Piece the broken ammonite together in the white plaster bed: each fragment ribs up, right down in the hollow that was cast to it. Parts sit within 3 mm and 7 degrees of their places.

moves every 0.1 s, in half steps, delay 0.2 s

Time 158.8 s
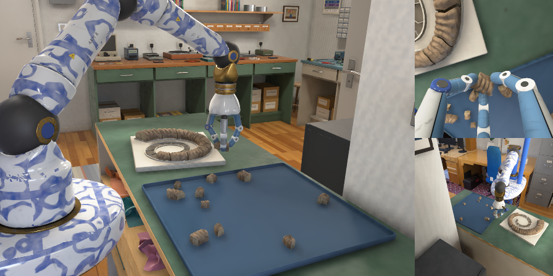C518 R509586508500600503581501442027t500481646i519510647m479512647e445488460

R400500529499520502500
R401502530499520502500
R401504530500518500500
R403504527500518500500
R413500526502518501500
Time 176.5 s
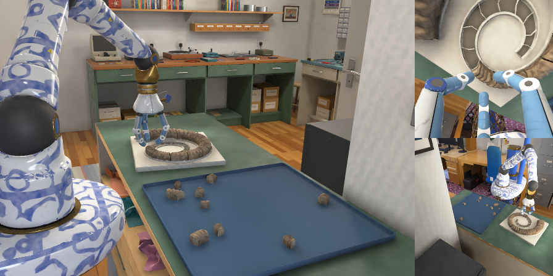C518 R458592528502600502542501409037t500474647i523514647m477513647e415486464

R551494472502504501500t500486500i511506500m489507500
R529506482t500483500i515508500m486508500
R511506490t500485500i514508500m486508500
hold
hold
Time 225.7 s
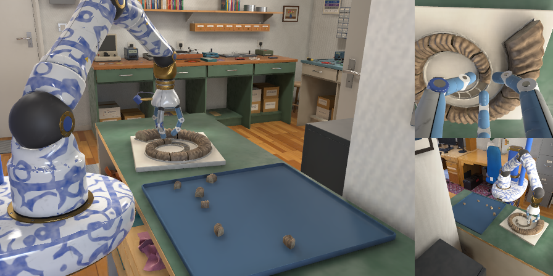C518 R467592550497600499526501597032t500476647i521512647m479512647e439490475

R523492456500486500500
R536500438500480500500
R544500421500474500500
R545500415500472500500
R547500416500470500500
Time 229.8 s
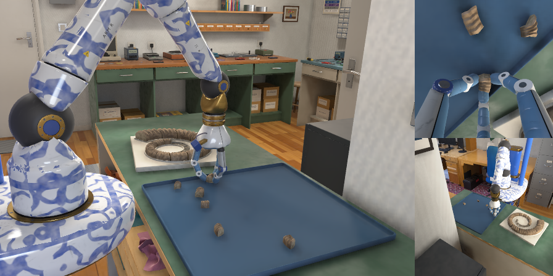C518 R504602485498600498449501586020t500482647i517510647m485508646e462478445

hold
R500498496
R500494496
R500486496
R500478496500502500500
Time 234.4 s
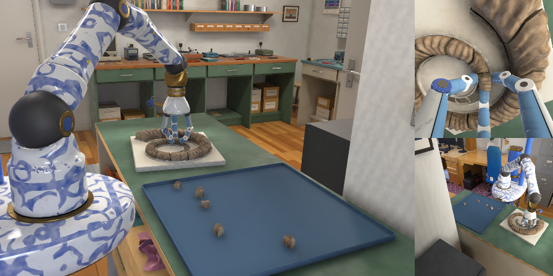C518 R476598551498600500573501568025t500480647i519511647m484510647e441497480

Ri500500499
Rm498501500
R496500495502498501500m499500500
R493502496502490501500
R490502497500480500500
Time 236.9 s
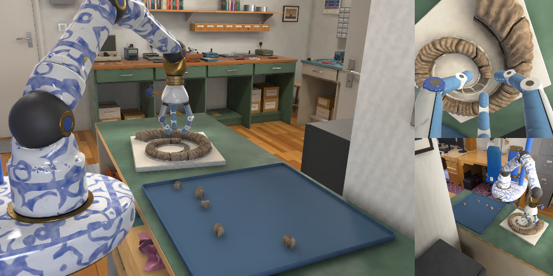C518 R475589551498600501578501563043t500470647i525515647m475515647e439492477

R508500491500530500500
R505500491500520500500
R505500491501512498500
R502500492501506498500
hold
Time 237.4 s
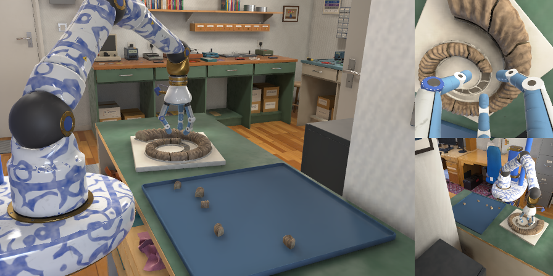C518 R478589550498600501593502537046t500469647i527516647m473516647e439493478

hold
R498504496
R498512496
R499532497e505554542
R501548498e506562545
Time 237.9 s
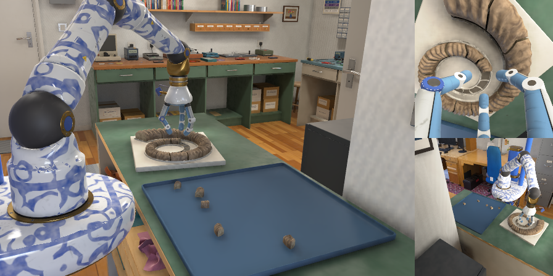C518 R478590549498600501593501536046t500469647i527516647m473516647e439493478

R499540497
R500526493
R497512489
R497504489
R497498489
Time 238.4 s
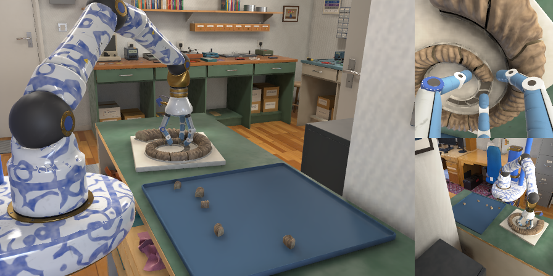C518 R479599549498600501593501536046t500469647i527516647m473516647e439497481

R498498487
R498498487
R497498489
R497498489
R497500489
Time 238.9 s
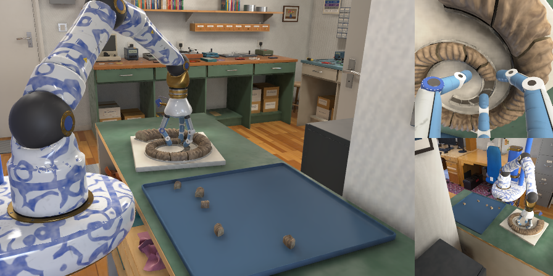C518 R478599547498600501593501536046t500469647i527516647m473516647e439495480

hold
R499500495
R499496497
R499492502
R499484502
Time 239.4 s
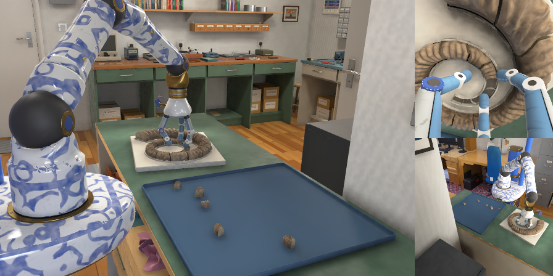C518 R478598547498600501593501536046t500469647i527516647m473516647e438494479

R499476497
R500462496
R500456496
R499472495
hold
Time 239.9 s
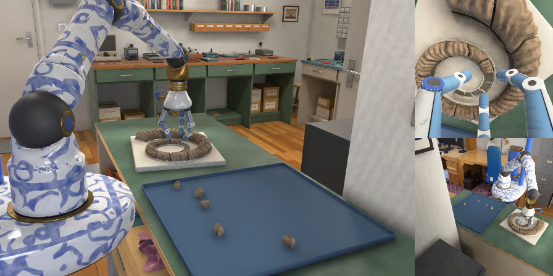C518 R478590547498600502593501536046t500469647i527516647m473516647e438492477

hold
R500500496
R501496491500502500500t500503500i498498500m503499500
R503486479500506500500t500505500i496497500m504497500
R509478461500510500500t500505500i496497500m504497500
R516484440500516500500t500504500i496498500m504497500
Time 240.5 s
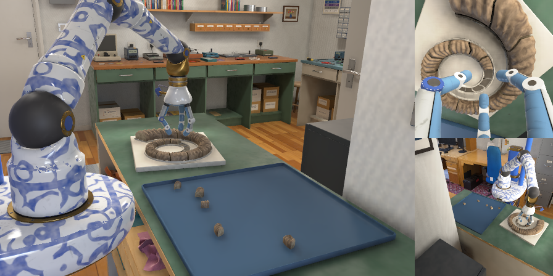C518 R478589547498600501594501535045t500470647i527516647m473515647e438491477

R521494424500522500500t500503499i496498499m504498499
R520496410500526500500t500506498i493496497m507496497
R519494400500530500500t500501500i499499500m502499500
R520496394500530500500t500503499i496498499m504498499
R523498393500530500500t500497501i502501501m497502501
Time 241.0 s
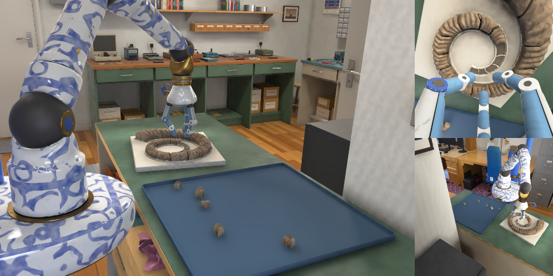C518 R483586528499600502599501516028t500478645i519511645m481511645e437480464

R525502394498530499500t500498501i502501501m498502501
R523504393497530501500m497502501e501496494
R522502395497530501500
R522500395498530499500
R523500393500530500500
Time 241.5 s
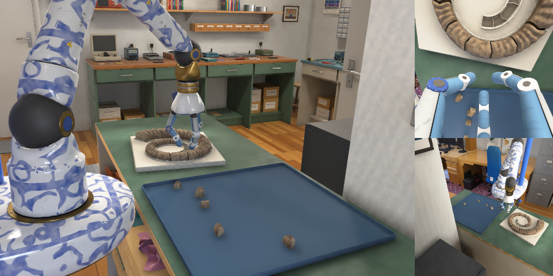C518 R490586500499600503599501488032t500476647i521512646m480512646e437472451

R522504395499530502500
R521518401497528501500
R521532413498524499500
R517534431498518499500
R512530447498514499500
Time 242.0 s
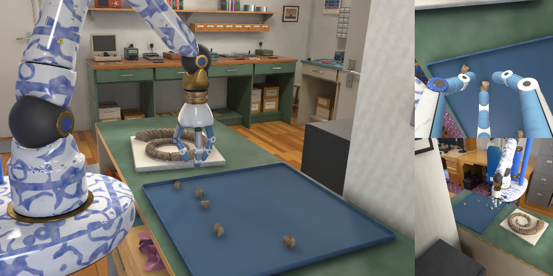C518 R496588473500600503592501461032t500476647i521512646m479512646e440469442

R507526465500510500500
R505524480500506500500
R502516489
hold
hold
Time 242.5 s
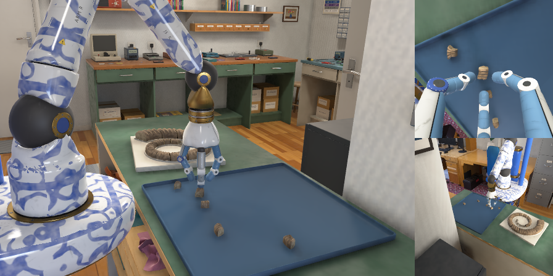C518 R498595463500600503588501452032t500476647i521512646m479512646e444470444

hold
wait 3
R502504497
hold
hold
hold
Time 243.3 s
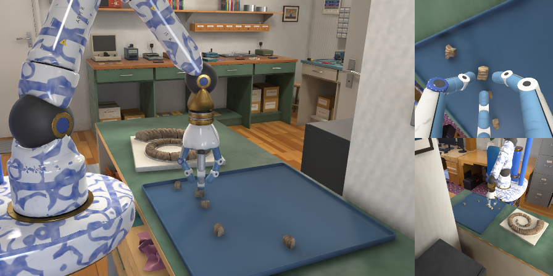C518 R498595463500600503588501452032t500476647i521512646m479512646e445470444

R497514498
R496526500
R497532498
R499530497
R499522497
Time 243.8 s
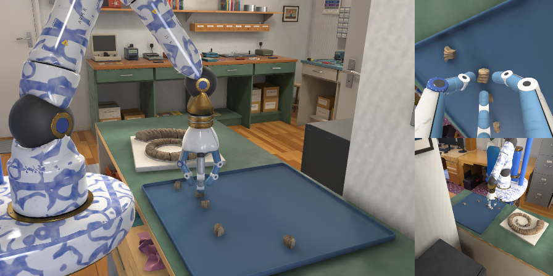C518 R498599463500600502588501452032t500476647i521512646m479512646e447472446

R499514497
R500508496
hold
hold
Rt500503500i498499500m502499500
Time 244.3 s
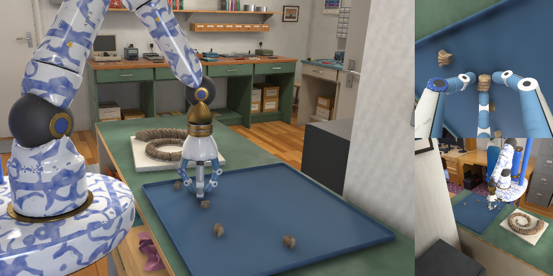C518 R498603464500600503588501452032t500476647i521512646m479512646e449473448

Rt500505500i496498500m504498500
hold
Rt500505500i496498500m504498500
Rt500505500i496498500m504498500
Rt500505500i496498500m504498500
Rt500499500i501500500m504497500
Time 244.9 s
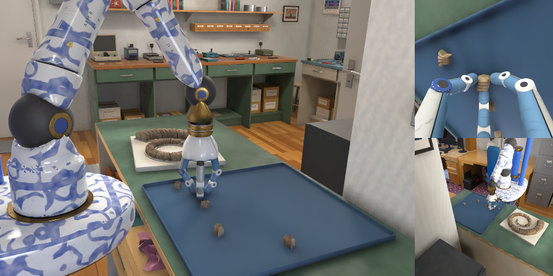C518 R498603464500600503588501452023t500481647i517510647m483510646e449473448

Rt500503498i496497498m503498498
Rt500506497i492495496m506496496
hold
R499502495m504498498
R499498495
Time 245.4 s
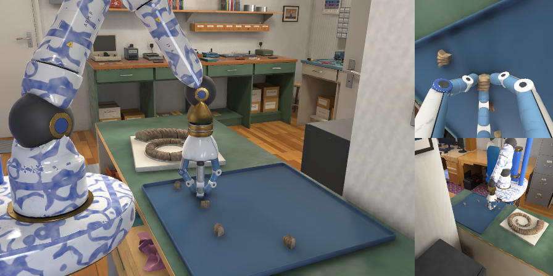C518 R498603464500600503588501452019t500483646i516510646m486508645e449473448

R499490495t500504498i494496497m503499499
R498480496t500504499i495496498m502499500
R498466499m502499499
R498456503500496500500i496496498m503499499
R494454522500492500500i495495497
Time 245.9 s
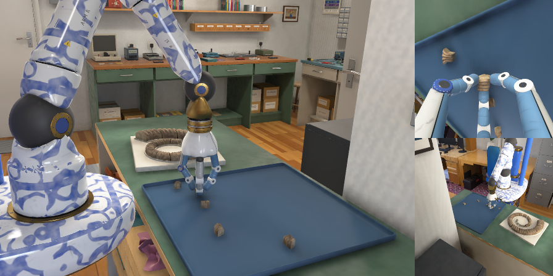C518 R498598464500600503588501452019t500483647i516510647m485508646e445471445

R491456543499488502500i494495497m504498498
R489466563499482502500t500505498i494494497e479512541
R487476578500476500500i493494497m505498498
R485486586500474500500
R484492590502472501500i494495497m503499499
